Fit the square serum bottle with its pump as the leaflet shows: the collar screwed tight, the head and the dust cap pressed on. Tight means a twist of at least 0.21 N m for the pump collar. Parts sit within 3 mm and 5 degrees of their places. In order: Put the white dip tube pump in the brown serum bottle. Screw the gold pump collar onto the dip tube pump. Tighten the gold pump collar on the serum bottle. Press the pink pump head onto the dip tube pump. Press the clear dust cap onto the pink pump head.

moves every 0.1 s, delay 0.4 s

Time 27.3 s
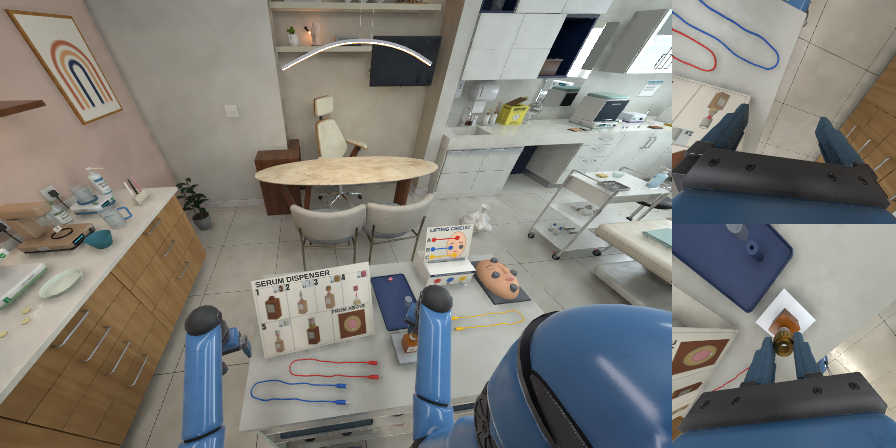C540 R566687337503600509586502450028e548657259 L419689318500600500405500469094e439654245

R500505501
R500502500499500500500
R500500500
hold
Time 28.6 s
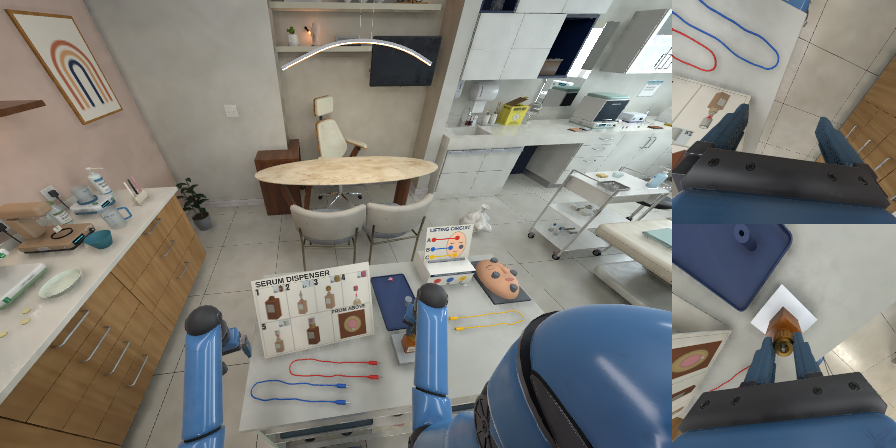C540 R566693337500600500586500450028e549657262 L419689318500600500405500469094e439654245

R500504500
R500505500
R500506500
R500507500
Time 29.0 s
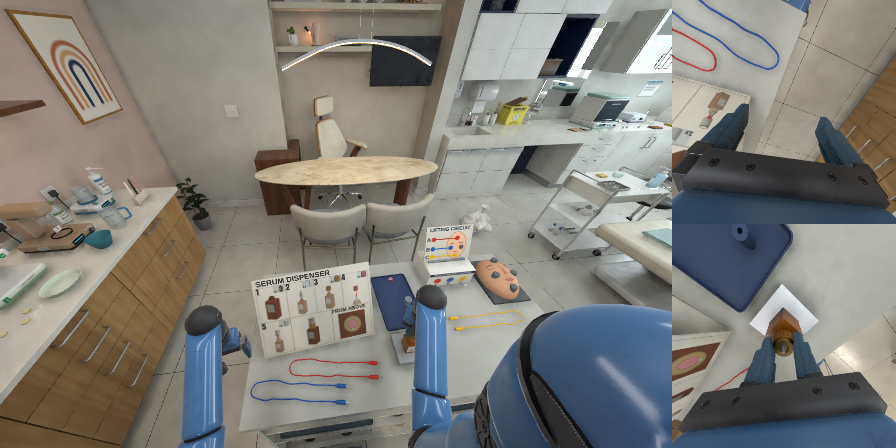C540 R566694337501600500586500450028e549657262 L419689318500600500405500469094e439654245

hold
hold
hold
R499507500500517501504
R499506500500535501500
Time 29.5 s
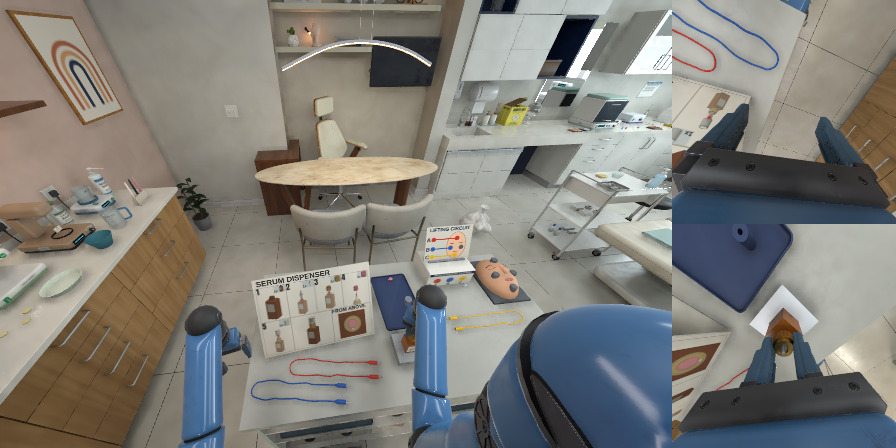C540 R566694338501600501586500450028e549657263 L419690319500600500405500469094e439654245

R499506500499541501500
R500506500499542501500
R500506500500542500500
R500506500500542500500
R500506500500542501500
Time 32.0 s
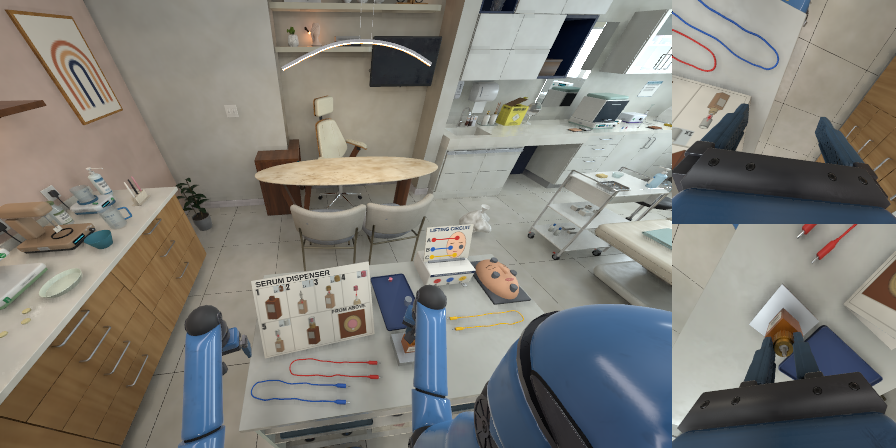C540 R566695338501600501414501551028e549657262 L419689318500600500405500469094e439654245

R500504499499543501500
R500504499500543500500
R499504499500543500500
R499504499500543501500
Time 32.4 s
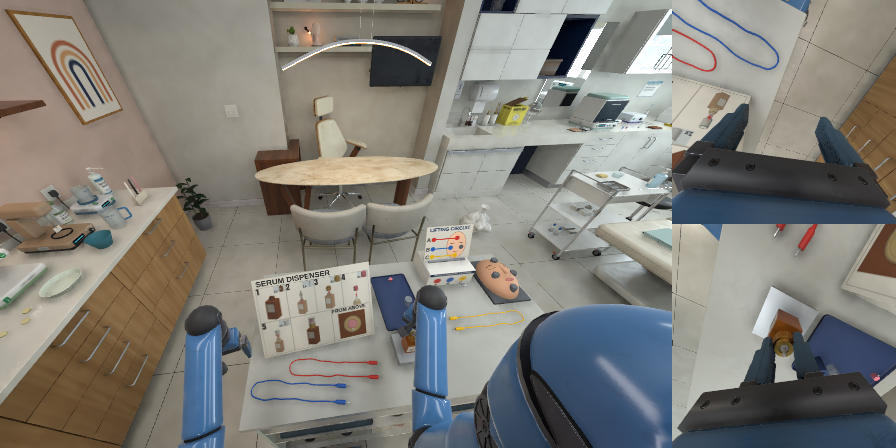C540 R567695338501600501436500577028e549657262 L419689318500600500405500469094e439654245

R499504499500543501500
R499504499500543501500
R499504499500543500500
R499504499500543500500
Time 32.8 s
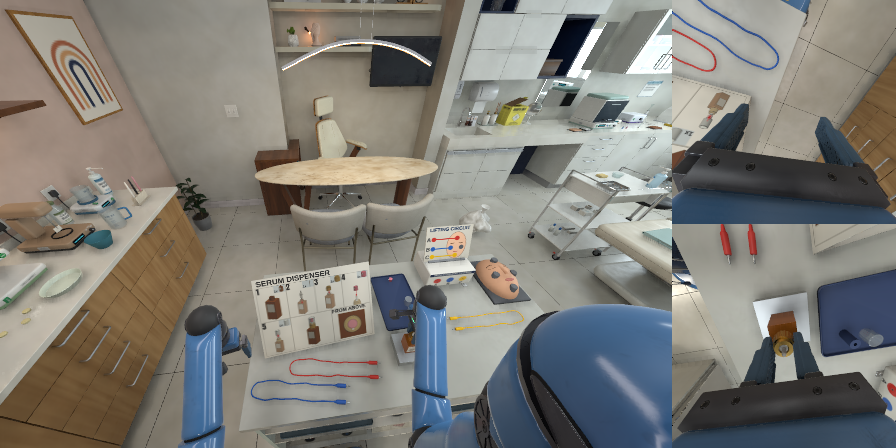C540 R566695338501600500495500600028e549657262 L419689318500600500405500469094e439654245

R500504499500543501500
R500504499500543501500
R500504499500543500500
R500504499500543500500
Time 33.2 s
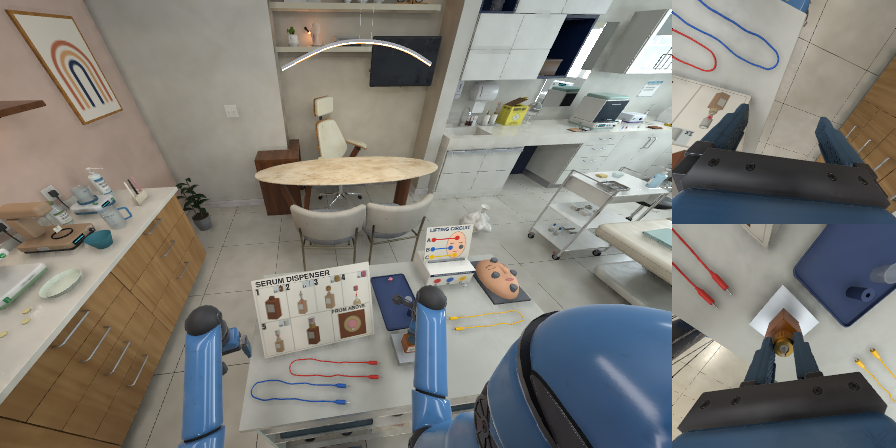C540 R566695338501600500556499583028e549657262 L419689318500600500405500469094e439654245

R500504499500540500500
R500504499499525500500
hold
hold
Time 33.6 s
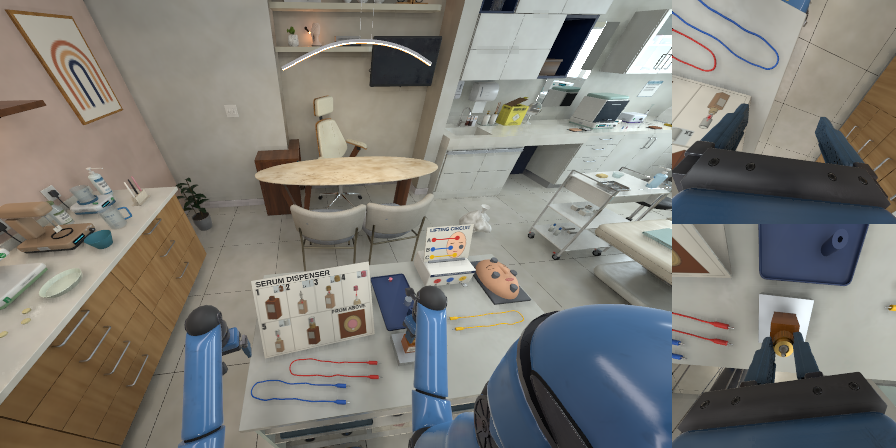C540 R566695337500600501597499525028e549657262 L419689318500600500405500469094e439654245

hold
R500504499500501500515
R500504499500501500513
hold
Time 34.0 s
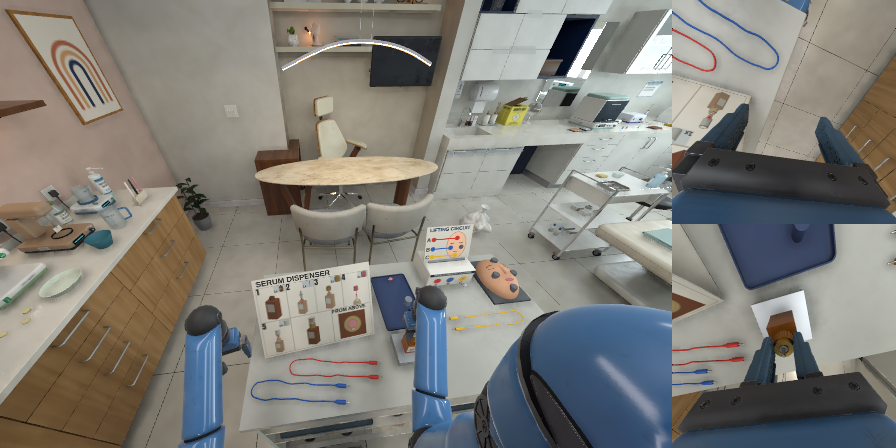C540 R566695338501600501600499503028e549657262 L419689318500600500405500469094e439654245

hold
hold
hold
R500499500500488500500
R500499500500468500500
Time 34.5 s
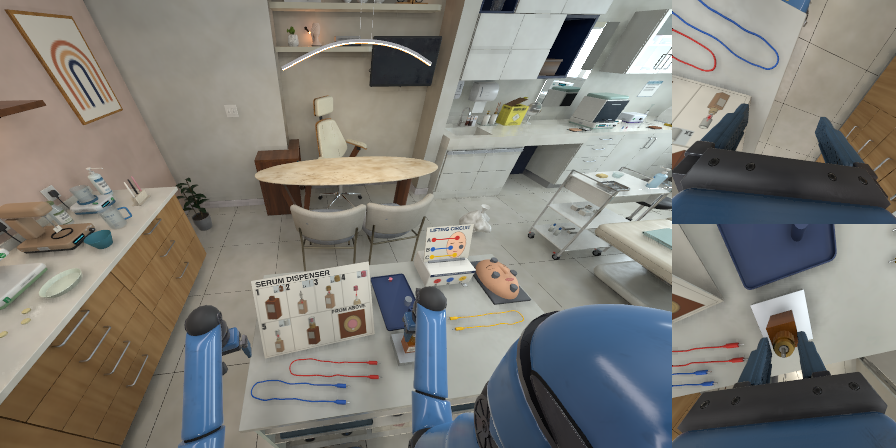C540 R566696337500600500600500503043e548657261 L419689318500600500405500469094e439654245

R500500500500455500500
R500500500500451500500
R500500500499450500500
R500500500499450500500
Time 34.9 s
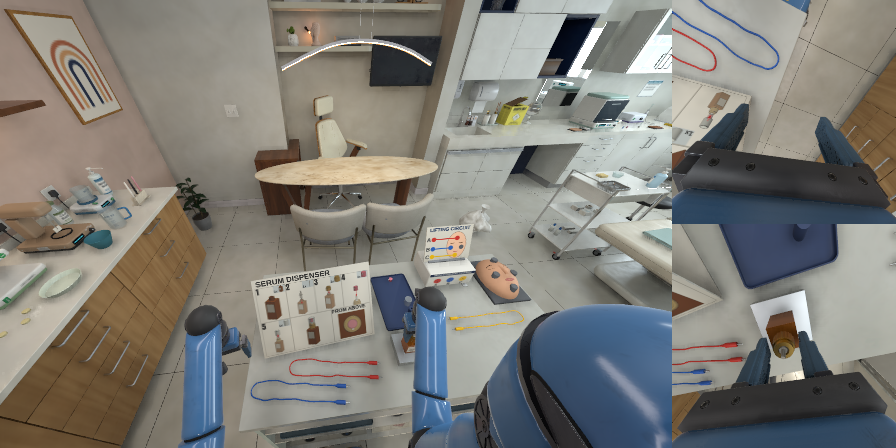C540 R566696337500600500599500517041e548657261 L419689318500600500405500469094e439654245

R499500500500450500500
R499500500500450500500
R500500500500449500500
R500499500500449500500
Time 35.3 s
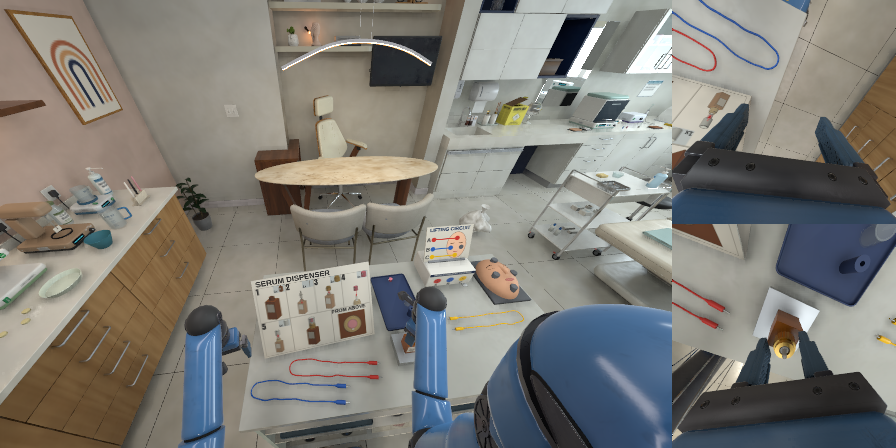C540 R566696337500600500568500573041e548657261 L419689318500600500405500469094e439654245

R500499500500450500500
R500500500500450500500
R500500500500450500500
R501500500500450500500
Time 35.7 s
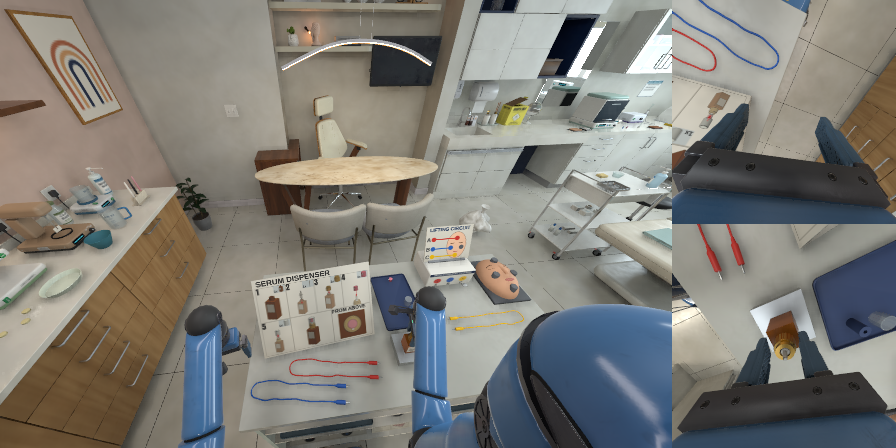C540 R566696337500600500499500600041e548657261 L419689318500600500405500469094e439654245

R501500500500450500500
R500500500500450500500
R500500500500450499500
R500500500500450499500
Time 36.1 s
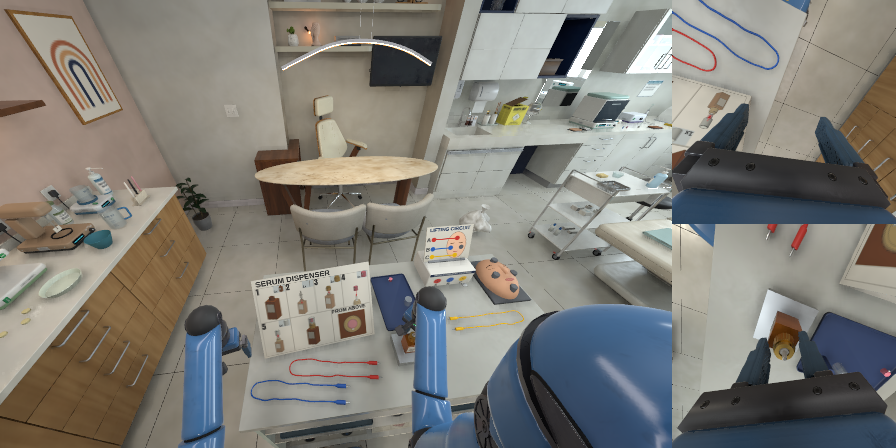C540 R566696337500600500423500564041e548657261 L419689318500600500405500469094e439654245

R500499499499450500500
R500499499499450500500
R500499500500450500500
R500500500500450500500
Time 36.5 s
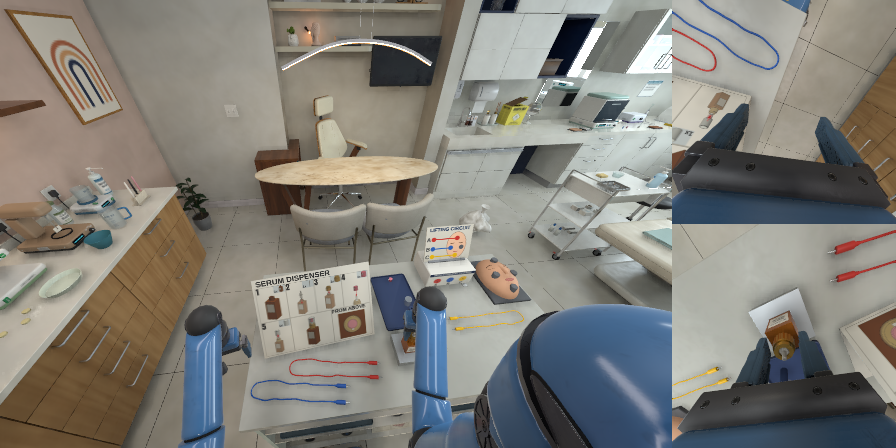C540 R566696337500600500400500493041e548657261 L419689318500600500405500469094e439654245

R500500500500450500500
R500500499500450500500
R500500499500450500500
R500500500500450500500
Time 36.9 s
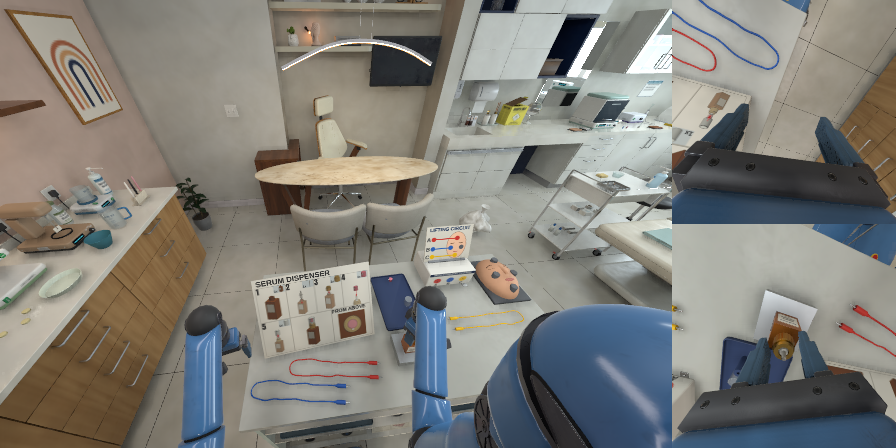C540 R566696337500600500426500433041e549657262 L419689318500600500405500469094e439654245

R500500500500450500500
R500500500500450500500
R500500500500450500500
R500500500500450500500
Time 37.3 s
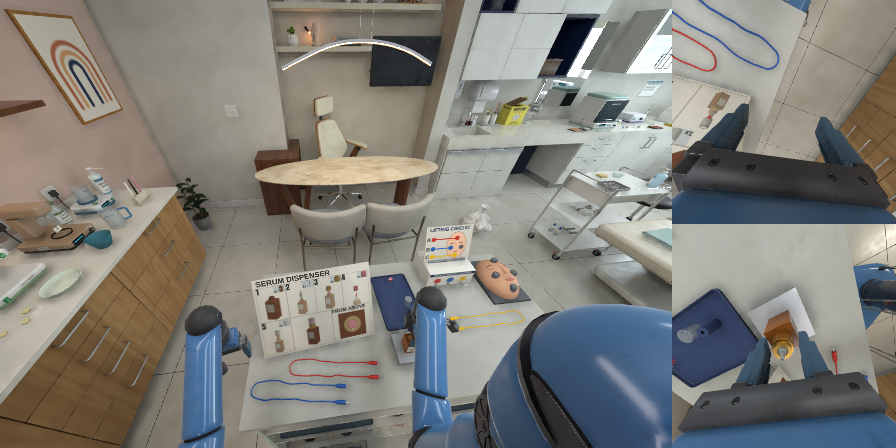C540 R566696337500600500502500400041e549657262 L419689318500600500405500469094e439654245

R500500500500461500500
R500499500500481500500
hold
R500500500
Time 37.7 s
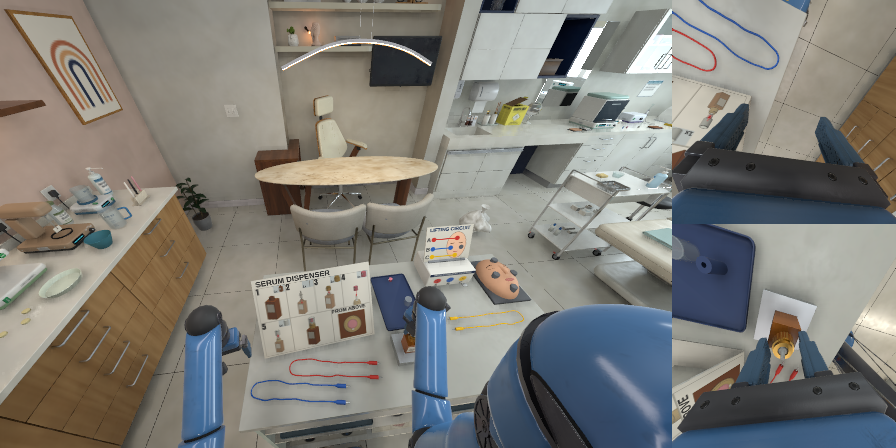C540 R566696337500600500563500423041e548657262 L419689318500600500405500469094e439654245

R500500500500501500495
hold
R500500500501500500495
hold
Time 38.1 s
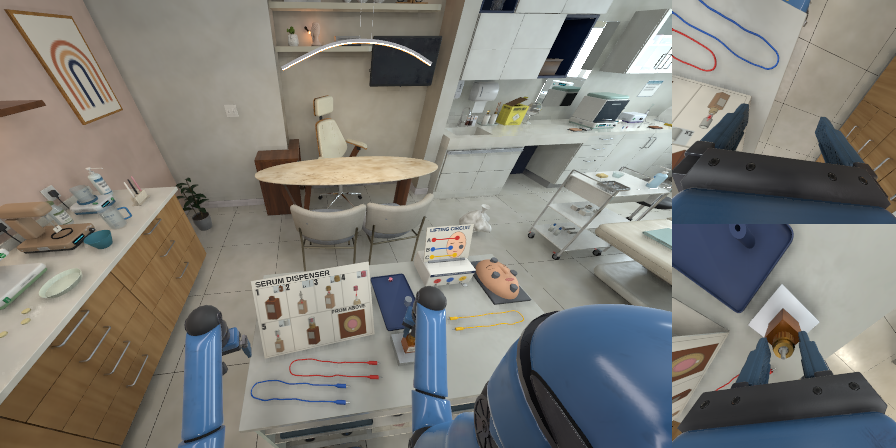C540 R566696337500600500587500450041e549657262 L419689318500600500405500469094e439654245

R500500500500500500495
hold
R500499500500500500495
R500499500500500500495
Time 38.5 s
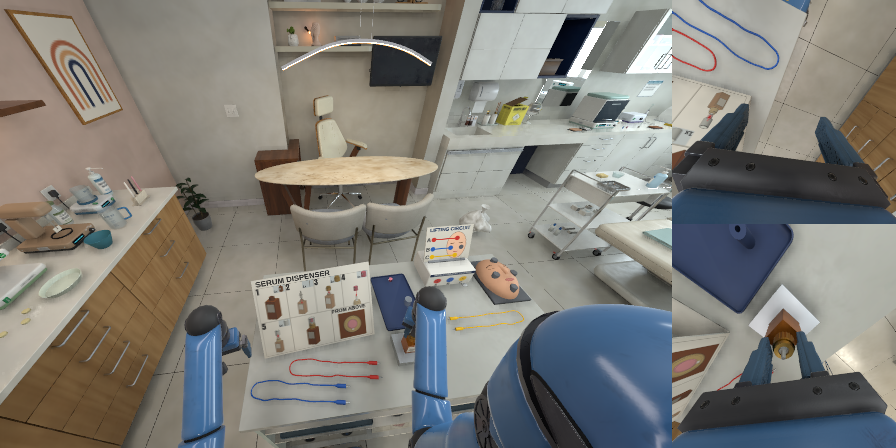C540 R566696337500600501586500450036e548657261 L419689318500600500405500469094e439654245

R500500499
R500500499500500500495
hold
R500500500500500500495
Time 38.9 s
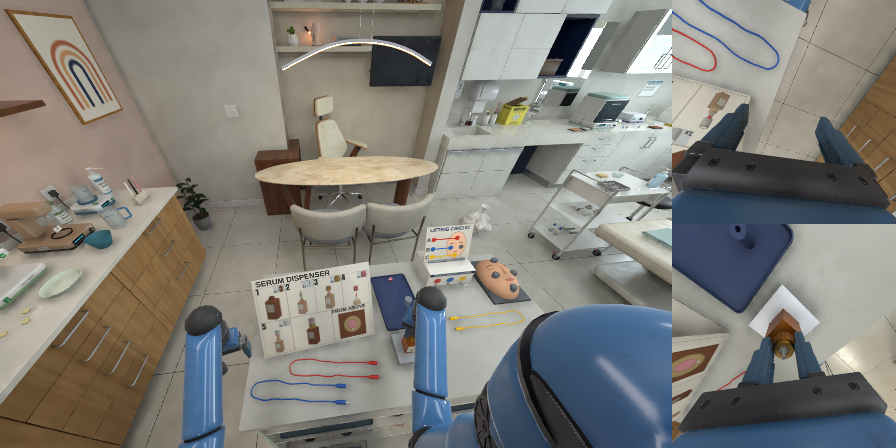C540 R566696337500600500586500450031e548657261 L419689318500600500405500469094e439654245

hold
R500500500500500500495
R500500500500500500504
hold
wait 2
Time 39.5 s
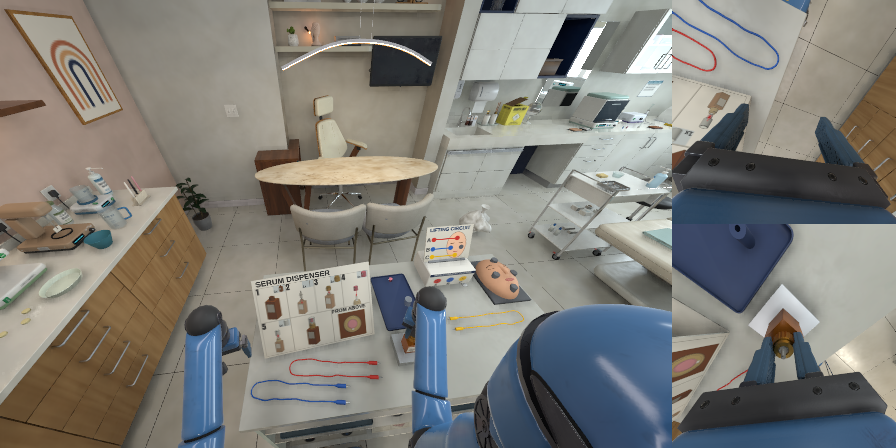C540 R566696337500600500586500450028e548657261 L419689318500600500405500469094e439654245

R500500500500519500500
R500500500500538500500
R500500500500544500500
R500501500500545500500
R500501499500545500500
R500501499500544500500
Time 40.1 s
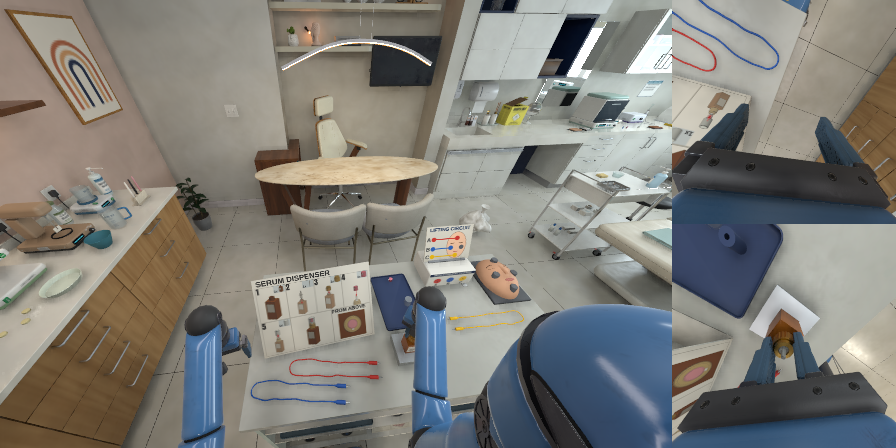C540 R566696337500600500575500434028e548657261 L419689318500600500405500469094e439654245

R501501499500544500500
R501500499500545500500
R501501499500545500500
R500501499500545500500
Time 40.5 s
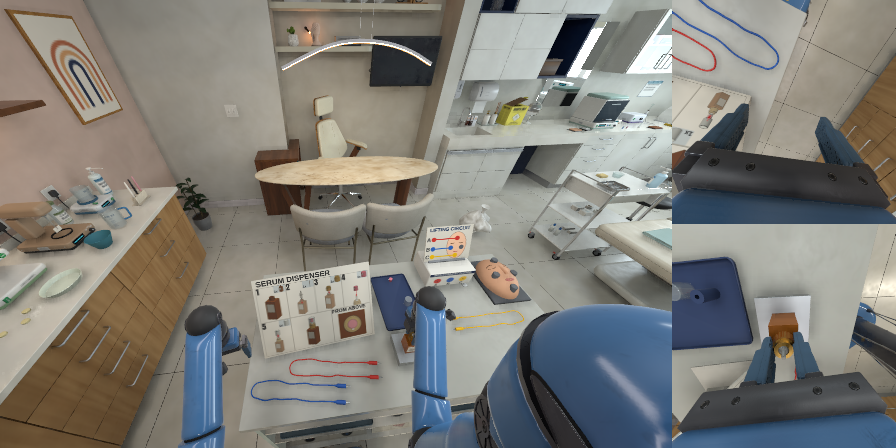C540 R566696337500600500508500400028e549657261 L419689318500600500405500469094e439654245

R500501499500545500500
R500501499499545500500
R500501499499545500500
R501501499499544500500
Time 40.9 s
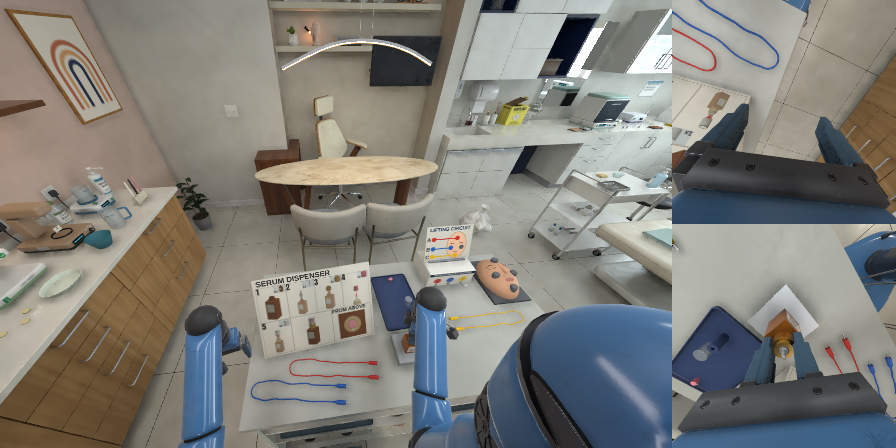C540 R566696337500600501444501417028e549657261 L419689318500600500405500469094e439654245

R501501499500544500500
R500501499500545500500
R500501499500545500500
R500501499500545500500
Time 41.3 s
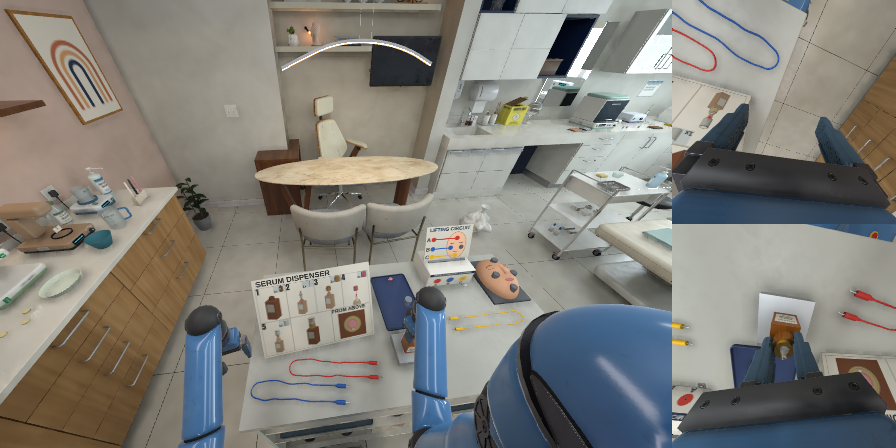C540 R566696337500600500407501463028e548657261 L419689318500600500405500469094e439654245

R500501499499545500500
R500501499499545500500
R500501499500544500500
R500501499500544500500
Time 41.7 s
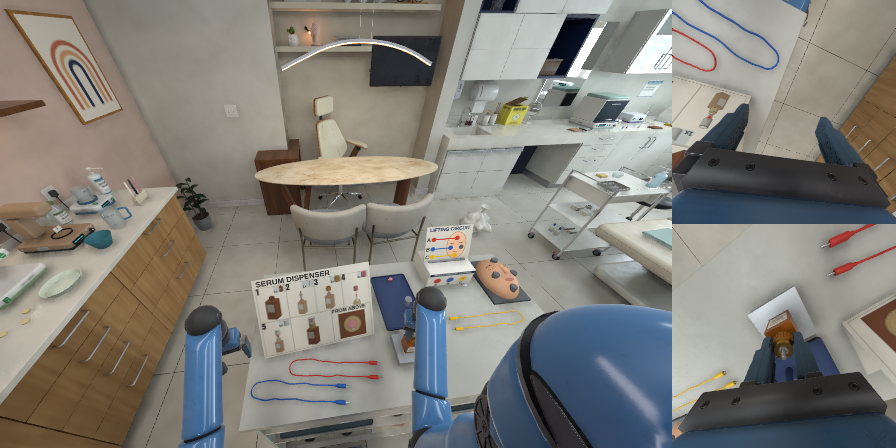C540 R566696337500600501408500538028e548657261 L419689318500600500405500469094e439654245

R500501499500545500500
R500501499500542500500
R500501499500526500500
hold
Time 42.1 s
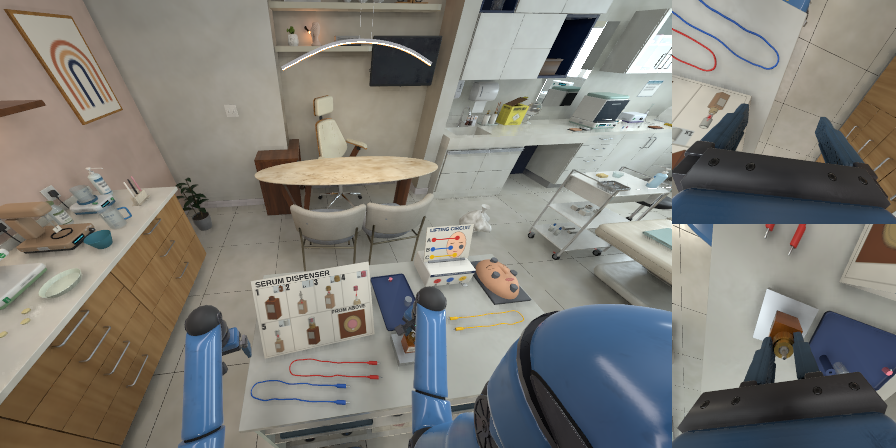C540 R566697337500600500452500588028e548657261 L419689318500600500405500469094e439654245

R499501499499501500500
hold
hold
R500501499500518501500
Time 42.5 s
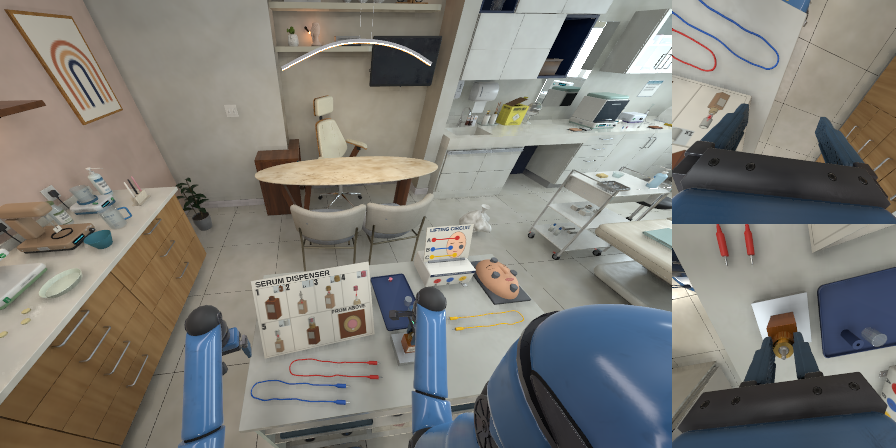C540 R566697337500600501490499600028e548657261 L419689318500600500405500469094e439654245

R499501499500536501500
R499501499500542500500
R499501499500543500500
R499501499500543501500
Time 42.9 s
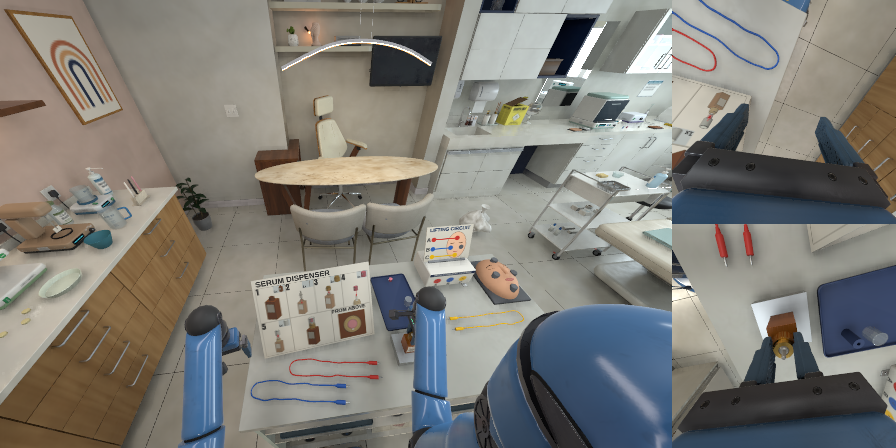C540 R566697337500600501502499600028e548657261 L419689318500600500405500469094e439654245

R499501499499543501500
R499501500499543501500
R499501500500543500500
R499501500500543500500
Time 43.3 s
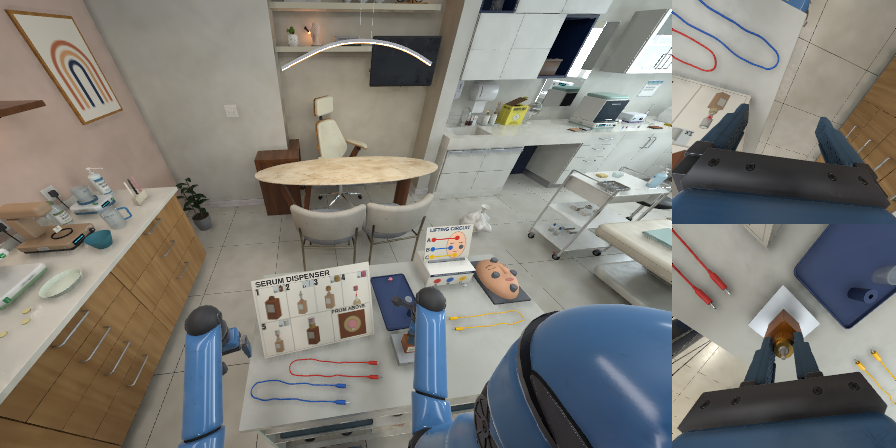C540 R566697337500600501562499579028e548657261 L419689318500600500405500469094e439654245

R499500500500540501500
R499500500500524501500
R499500500500508500500
hold
